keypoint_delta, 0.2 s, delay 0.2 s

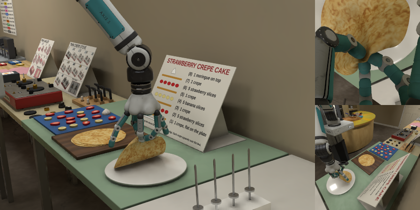R -66 448 1258, -1 100 0, 50 1 -87, 4, tips 0 -17 132, 93 -30 143, 7 -1 135, -5 0 135, -94 -30 143. Base. Camera 544, -2 26 97, 100 6 0

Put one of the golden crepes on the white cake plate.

R521545461504501495500501503t500502498i499500500m492499496r508498495l500500500
